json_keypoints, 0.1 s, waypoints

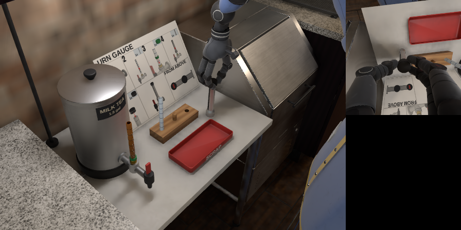R 574 -209 168, 2 4 -100, 45 89 4, 22, tips 0 -24 176, 15 18 178, -15 23 178. Camera 264 761 891, 33 -67 -66, -90 -44 -1
{"arm": {"points": [571.0, -212.9, 288.0, 564.2, -227.2, 167.2, 583.1, -190.1, 169.0], "thumb": [0.0, -23.8, 175.7], "index": [15.2, 17.6, 177.6], "middle": [-15.2, 23.0, 178.0]}}

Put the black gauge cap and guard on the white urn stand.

{"arm": {"points": [571.2, -212.9, 288.2, 567.6, -221.1, 167.7, 580.2, -196.2, 168.9], "thumb": [0.0, -23.4, 175.2], "middle": [-15.2, 22.1, 177.6]}}
